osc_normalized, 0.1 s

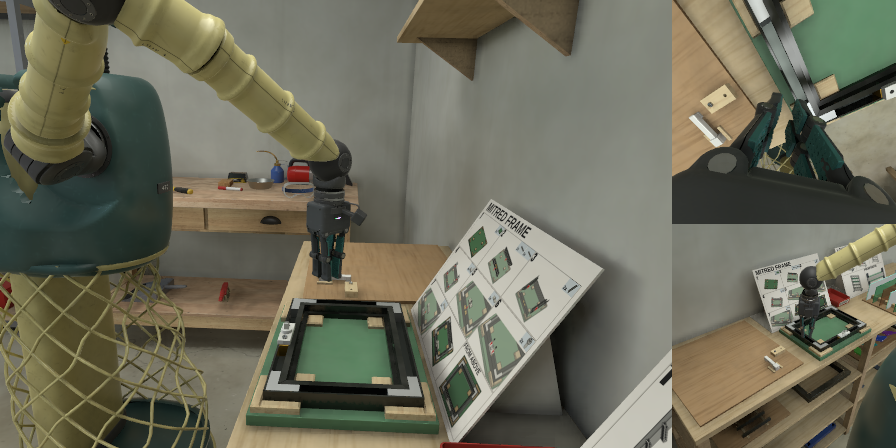R 680 -210 967, -1 -1 -100, -63 -78 1, 16. Camera 814 -1078 1294, -13 96 -25, 99 14 3

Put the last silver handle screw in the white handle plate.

[0.023, 0.146, -0.007, 0.001, 0.000, 0.216, 0.64]
